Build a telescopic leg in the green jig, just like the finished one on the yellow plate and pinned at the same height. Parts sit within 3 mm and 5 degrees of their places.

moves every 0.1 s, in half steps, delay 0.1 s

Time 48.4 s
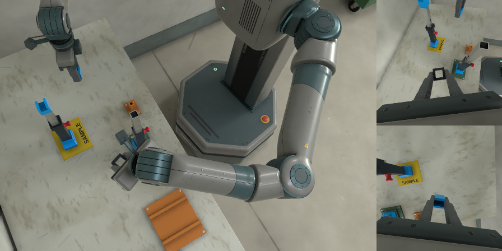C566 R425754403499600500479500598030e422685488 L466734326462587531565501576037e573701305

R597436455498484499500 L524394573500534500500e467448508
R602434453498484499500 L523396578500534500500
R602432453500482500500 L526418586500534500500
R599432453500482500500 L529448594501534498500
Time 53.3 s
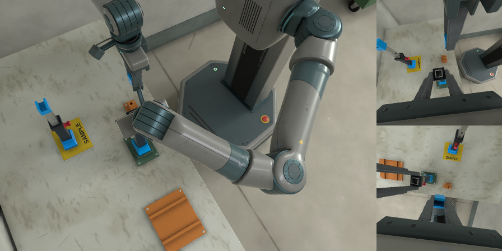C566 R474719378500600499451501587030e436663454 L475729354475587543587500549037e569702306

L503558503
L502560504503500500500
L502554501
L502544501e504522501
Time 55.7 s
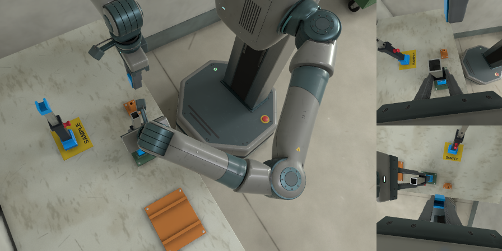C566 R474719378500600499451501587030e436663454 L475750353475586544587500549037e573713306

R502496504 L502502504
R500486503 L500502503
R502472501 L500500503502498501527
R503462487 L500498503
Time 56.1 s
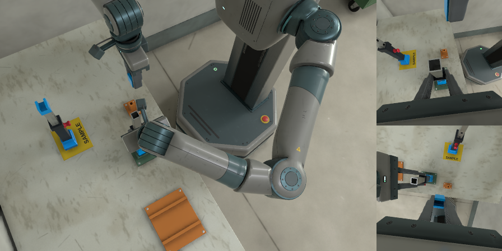C566 R474718378500600499451501587030e436662454 L475750353475586544587500549040e573713307

R503460469
R504472437502498501500
R505488415 L503498497
R506500405502498501500 L509494487
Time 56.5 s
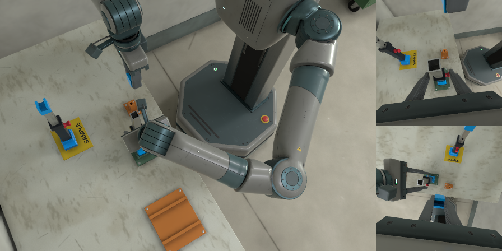C566 R475712371500600500451501587030e442660446 L475750353474586544586500550064e573713306

R506506410 L519490472
R506512431 L531482455
R504520453499500502500 L544478443
R501524477e514512478 L562480440
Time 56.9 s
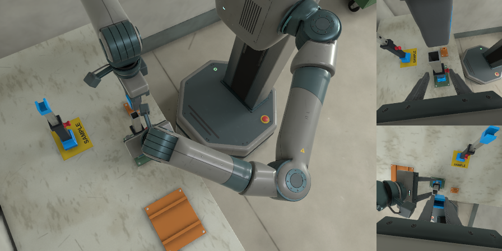C566 R476714355500600501450499587030e450661434 L479748347474586544586500550064e579712305

R499524492 L580486447498500499511e575488483
R500514500499500502500 L588492460e581490486
R500506503 L584496467501502498505e579494489
L566500478501502498500
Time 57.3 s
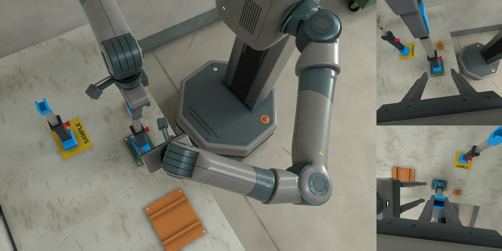C566 R476717353500600501450499587030e450662433 L493746337474586544586500550080e594710302

L544500485
L522498496
hold
hold
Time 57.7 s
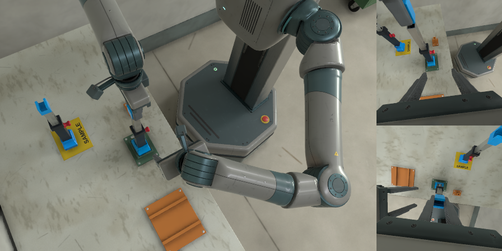C566 R476718353499600501450499587030e450662433 L500747334475586545587500550080e600710301

hold
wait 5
R500500503
R499504504
R499510504
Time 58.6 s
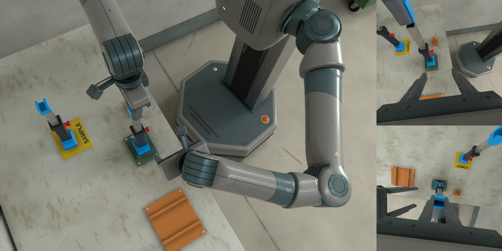C566 R476718353499600501450499587030e450663433 L500747334475586545587500550080e599710301

R499512504
R499512504
R500512503
R500512503
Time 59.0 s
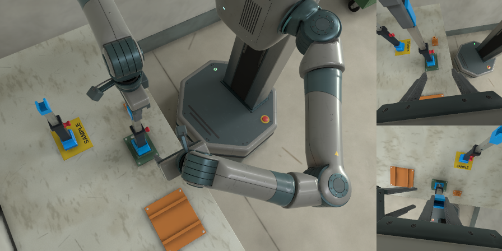C566 R476720353499600500450499587030e449664433 L500747334475586545587500550080e599710301

R502508504
R502506504
R499506504
R496510505
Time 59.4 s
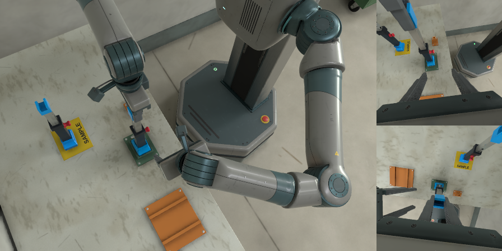C566 R476721353499600500450499587030e449664434 L500746334475586545587500550080e599710301

R497514503
R500518503
R500522503501500498500
R500526503
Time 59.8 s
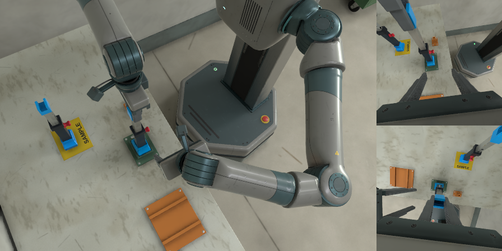C566 R475721353499600499450500587030e448665434 L501746335475586545587500550080e599710301

R500532503
R499500502500500500500
hold
hold
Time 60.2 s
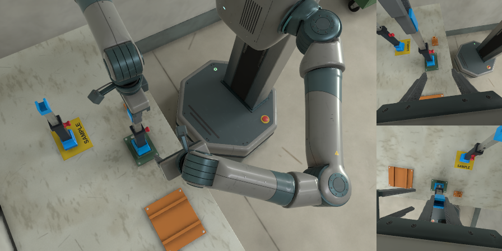C566 R475723353499600500450500587030e448665434 L500747334475586545587499550080e599711301

hold
hold
hold
R499494502
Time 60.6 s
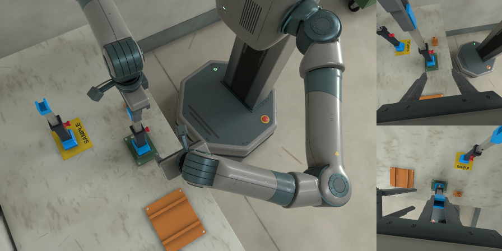C566 R475722353499600499450500587030e448665434 L501746334475586545587500550080e599710301

R500490503
R502486501
R503486503
hold
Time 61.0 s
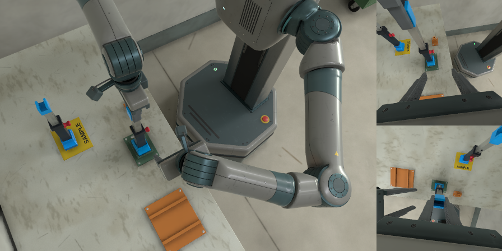C566 R475720353499600499450500587030e449664434 L500746334475586545587500550080e599710301

R500494503
hold
hold
hold
hold
